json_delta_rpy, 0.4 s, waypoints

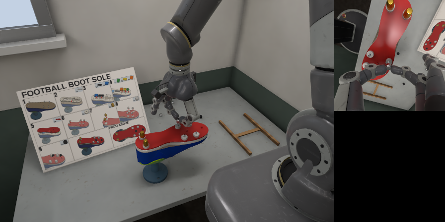R 458 93 194, 0 0 -100, 94 33 0, 9, tips 0 -19 158, 30 96 176, 0 13 161, -30 95 176. Base. Camera -78 331 656, 76 -28 -59, -36 -93 -2

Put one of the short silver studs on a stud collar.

{"arm": {"position": {"x": -1.7, "y": 1.8, "z": -6.9}, "rotation": {"roll": -0.3, "pitch": 0.0, "yaw": -0.1}, "grip": 0.00, "thumb": {"thumb_x": 0.0, "thumb_y": 5.3, "thumb_z": -2.7}, "index": {"index_x": 0.0, "index_y": 0.4, "index_z": -0.6}, "middle": {"middle_x": 0.0, "middle_y": -7.4, "middle_z": -4.1}, "ring": {"ring_x": 0.0, "ring_y": -0.3, "ring_z": 0.1}}, "base": {"forward": 0.5, "left": 0.1, "turn_left": 0.0}}
